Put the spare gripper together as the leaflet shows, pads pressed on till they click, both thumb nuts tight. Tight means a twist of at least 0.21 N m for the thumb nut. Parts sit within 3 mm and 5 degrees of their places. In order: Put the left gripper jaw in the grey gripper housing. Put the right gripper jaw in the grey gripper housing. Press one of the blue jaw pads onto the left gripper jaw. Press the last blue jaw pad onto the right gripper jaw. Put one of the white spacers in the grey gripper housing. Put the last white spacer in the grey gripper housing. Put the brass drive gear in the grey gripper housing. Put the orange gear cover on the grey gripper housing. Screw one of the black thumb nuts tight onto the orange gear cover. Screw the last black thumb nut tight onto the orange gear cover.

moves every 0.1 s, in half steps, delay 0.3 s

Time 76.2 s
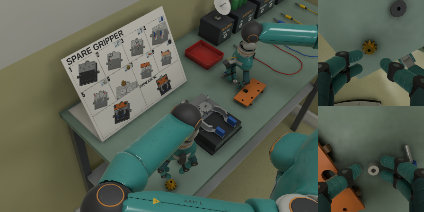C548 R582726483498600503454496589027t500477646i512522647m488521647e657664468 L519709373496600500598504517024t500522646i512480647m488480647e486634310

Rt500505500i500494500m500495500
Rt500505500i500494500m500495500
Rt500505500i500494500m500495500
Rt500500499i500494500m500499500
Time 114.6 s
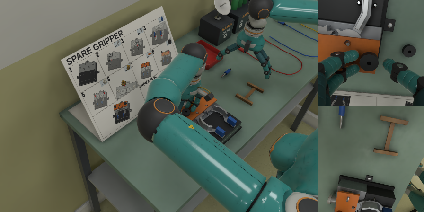C548 R580696471500600500589500455126t500410636i512589637m488589638e655647471 L530709429499600500435500424034t500526645i512475646m488475646e507637360

L501502499500514500500t500496500i500504500m500505500
L500500500500524500500t500496500i500504500m500505500
L500500500500540500500i500504500m500501500
L500500500499570501500t500496501i500504501m500499500
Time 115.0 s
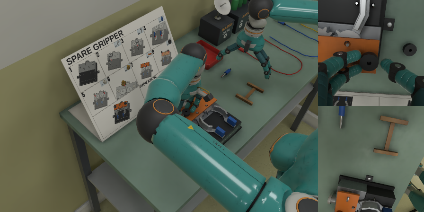C548 R580696471500600500589500455126t500410636i512589637m488589638e655647471 L530709429500600500431500427026t500522645i512478646m488480646e506637359

L500502500499598501500i500499500
L500502500500610500500t500499499i500502499m500503499
L500502500499612499500t500495497i500506498m500508498
L500502503500612500500t500490495i500509497m500512496
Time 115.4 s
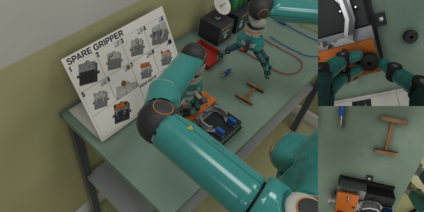C548 R580696471500600500589500455126t500410636i512589637m488589638e655647471 L530709429500600500408500461021t500519646i512481647m488481647e506637359

L500500503500612500500t500489495i500509497m500512496
L500500500500612500500t500489496
L501500501500614500500
L503500500500614500500t500489496
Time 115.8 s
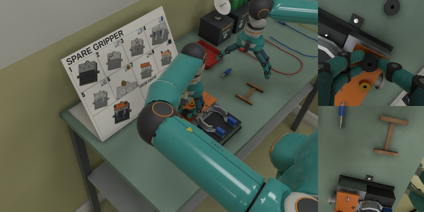C548 R580696471500600500589500455126t500410636i512589637m488589638e655647471 L530710430500600500410500543018t500518645i512483646m488482646e506639360

L503500500501612501500
L503500500501612501500
L503500500500612500500
L501500499500614500500
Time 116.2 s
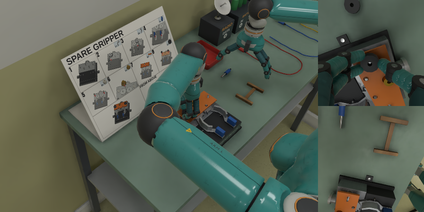C548 R580696471500600500589500455126t500410636i512589637m488589638e655647471 L530710430500600500472500596018t500518645i512484646m488482646e506640360

L501500499500612500500
L501500499500612500500
L501500499500612500500
L500500497500612500500
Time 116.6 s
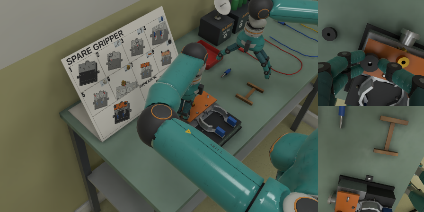C548 R580696471500600500589500455126t500410636i512589637m488589638e655647471 L530710430500600500554500584018t500518645i512484646m488482646e506641360

L500500497500614500500
L500500497500614500500
L499500496500612500500
L499500496500612500500
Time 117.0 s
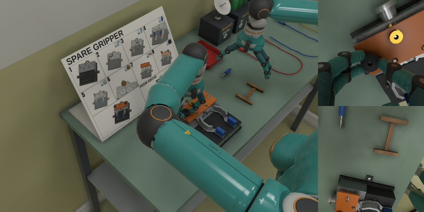C548 R580696471500600500589500455126t500410636i512589637m488589638e655647471 L531710430500600500599500516018t500518645i512484646m488482646e506642360

L499500496500612500500
L497500497500612500500
L497500497500612500500
L497500497500614500500
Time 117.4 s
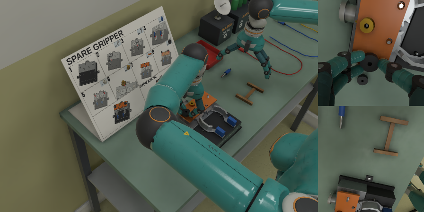C548 R580696471500600500589500455126t500410636i512589637m488589638e655647471 L531710429500600500577500437018t500518645i512484646m488482646e506642359

L497500497499606501500
L497500497499564501500
L499500499500522500500
hold
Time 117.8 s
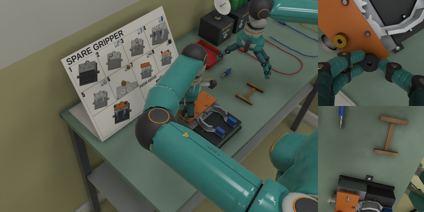C548 R580696471500600500589500455126t500410636i512589637m488589638e655647471 L530710429500600500504500400018t500518645i512483646m488482646e505643359

hold
L499498499500496500500t500492497i500506498m500509497
L499498499500492500500t500497499i500502499m500503499
L499498499500484500500t500501500i500499500m500499500
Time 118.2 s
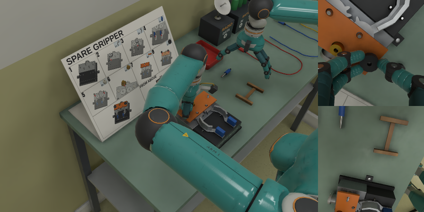C548 R580696471500600500589500455126t500410636i512589637m488589638e655647471 L530710429500600500485500401018t500517645i512483646m488482646e505643359

L499498499500472500500t500502500i500498500m500498500e501490501
L500498500500438500500t500504500i500497500m500497500
L500500500500404500500t500505500i500496500m500497500
L501502501500388500500t500505500i500495500m500496500
